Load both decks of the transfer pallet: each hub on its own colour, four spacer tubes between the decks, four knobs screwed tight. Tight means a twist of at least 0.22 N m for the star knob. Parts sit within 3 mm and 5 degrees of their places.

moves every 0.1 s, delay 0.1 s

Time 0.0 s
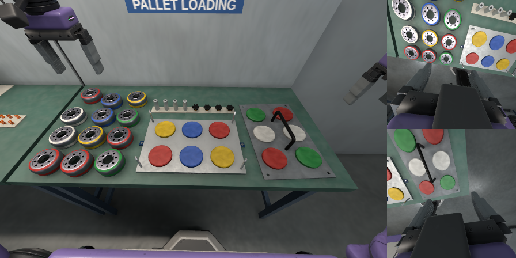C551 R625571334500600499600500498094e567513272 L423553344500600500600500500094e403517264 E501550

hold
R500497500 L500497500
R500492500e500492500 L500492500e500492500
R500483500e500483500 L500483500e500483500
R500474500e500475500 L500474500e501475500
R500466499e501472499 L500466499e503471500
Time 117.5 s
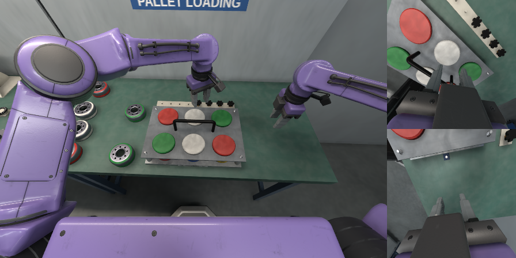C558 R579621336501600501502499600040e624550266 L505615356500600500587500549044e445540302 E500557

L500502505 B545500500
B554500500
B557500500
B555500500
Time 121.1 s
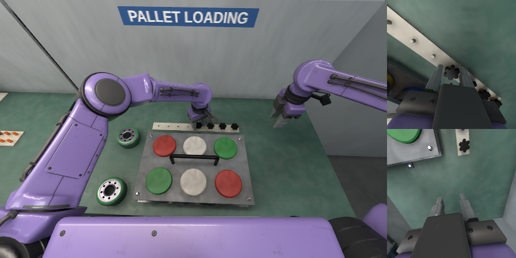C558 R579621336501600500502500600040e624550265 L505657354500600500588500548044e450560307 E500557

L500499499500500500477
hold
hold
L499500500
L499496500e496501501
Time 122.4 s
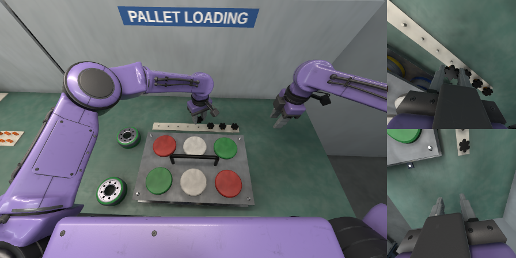C558 R579621336501600500502500600040e624550265 L505645355500600500588500548034e448554306 E500557

L500498500
hold
hold
R492502504 L498490499500499500500
R481503509500500500504 L496479497500498500500
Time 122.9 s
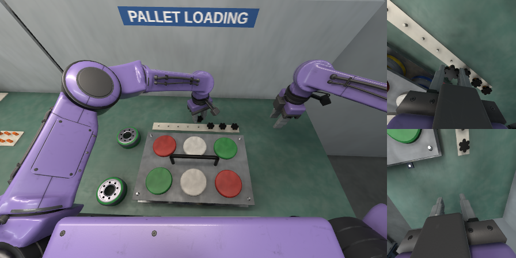C558 R579621336501600500502500600040e624550265 L505644355500600500588500548034e448553306 E500557

R464506518 L487465494500494500500e482473493
R449508524 L476458489500489500500e473464489
R438510526 L462458483500483500500e463458484
R433511526 L451463478500477500500e457456479
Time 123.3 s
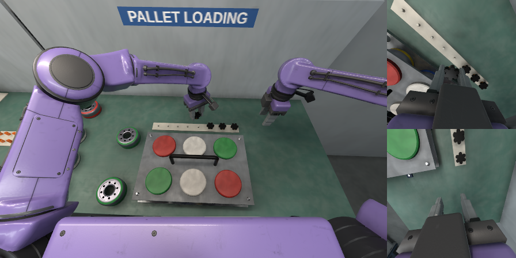C558 R568623341501600500502500600044e617546274 L500634353500600501584500555034e443546304 E500557

R432514525 L442470474499473500500e453458474
R434519524 L437475472499471500500e451461470
R441529521 L435481471499470501500e453465467
R450538517 L435486470499470501500e455470465
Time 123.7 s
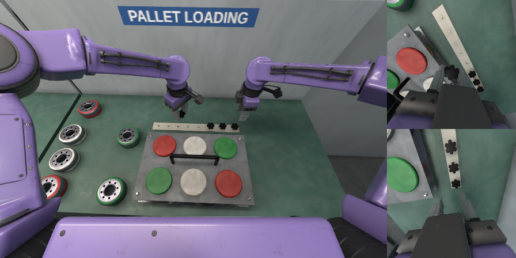C558 R547628350501600500502500600044e602543289 L482624345500600501564499576034e429531296 E500557

R464545511 L437491470499470501500
R478546507 L440495471499471500500
R490539503 L448501473499474500500
R497529502 L457507477499478500500e475491477
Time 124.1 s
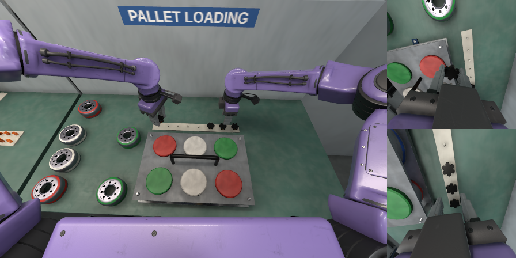C558 R536642353501600500502500600044e590549299 L463621335500600501536499593034e415522285 E500557

R500517501 L470513485499485501500
L482516492
L492513497
hold
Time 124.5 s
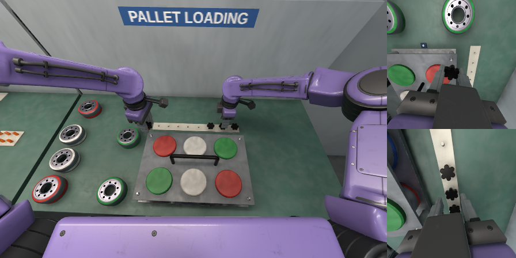C558 R535648354501600500502500600044e588553301 L453625330500600500521500598034e409521279 E500557

L500502499500499500500
L500500499
hold
hold
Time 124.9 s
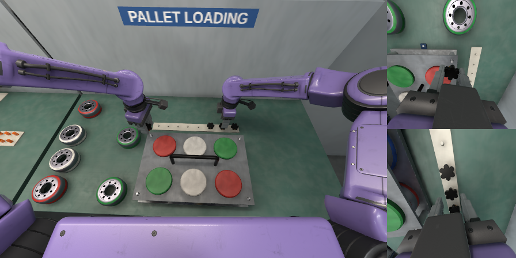C558 R535648354501600500502500600044e588553301 L453626330499600500520500598034e409521280 E500557

R500506500e501506501
R500513500500501500500
R501519500
R501521500
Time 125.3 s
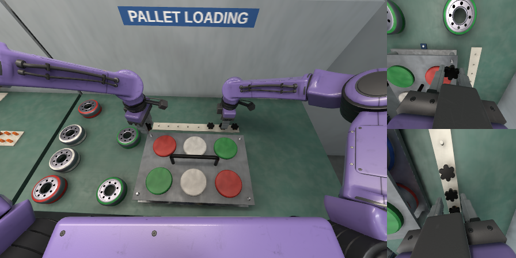C558 R535650354501600500503500600044e588554301 L453626330500600500520500598034e409521280 E500557

R501519500
R501516499
R500509499
L500500500
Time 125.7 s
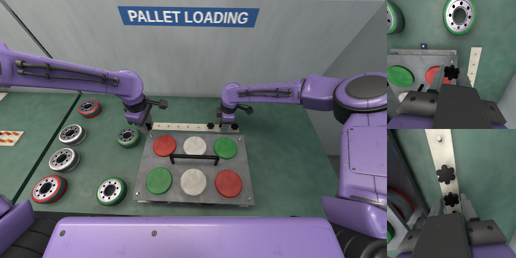C558 R535656354501600500503500600044e587557303 L453626330500600500520500598034e409521280 E500557

hold
hold
R500500500500500500477
hold
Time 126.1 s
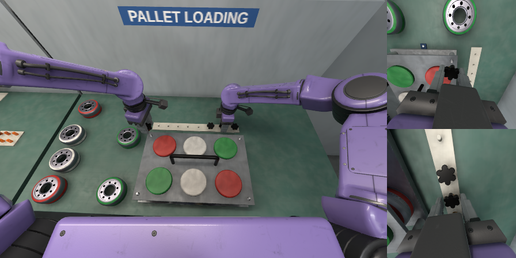C558 R535657354501600500503500600041e587558303 L453626330500600500520500598034e409521280 E500557

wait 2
R500499499
R500493499
R500485498
R500476498
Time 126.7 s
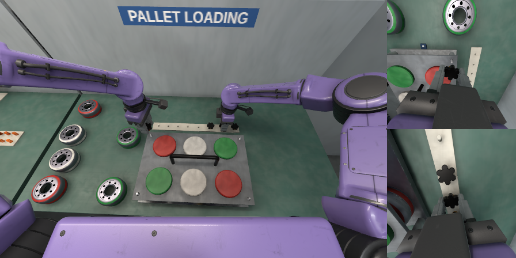C558 R535656353501600500503500600033e587557303 L453626330500600500520500598034e409521280 E500557

R500470498e508486493
R501470499
R501474500
R501483501
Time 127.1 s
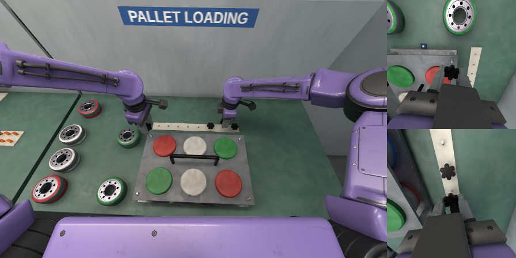C558 R536647353501600501503499600033e589553301 L453626330500600500520500598034e409521280 E500557

hold
hold
hold
hold
R500491499500499500500
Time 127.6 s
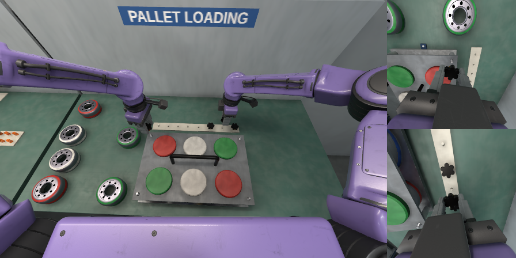C558 R536644353501600500503500600033e590551300 L453626330500600500520500598034e409521280 E500557

R500481499500497500500
R501468497500490500500
R502459493500481500500
R504459489500471500500e518489486
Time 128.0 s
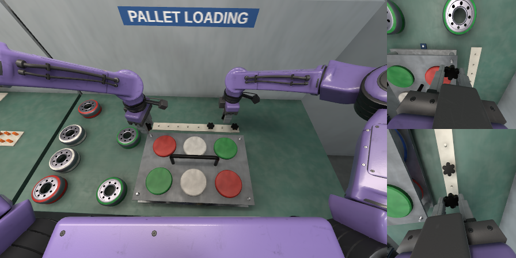C558 R536638353501600501497499600033e591549299 L453626330500600500520500598034e409521280 E500557

R506464486500463500500e520495487
R508474485499457500500e521501488
R509482484499454500500e521504488
R509487483499452499500e520506489
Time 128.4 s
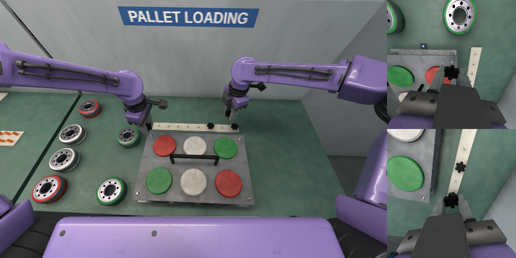C558 R537626348500600501457499590033e597546294 L453626330500600500520500598034e409521280 E500557

R508491482500452499500e520508489
R508492482500452500500e519510490
R508494482500452500500
R508494482500452500500
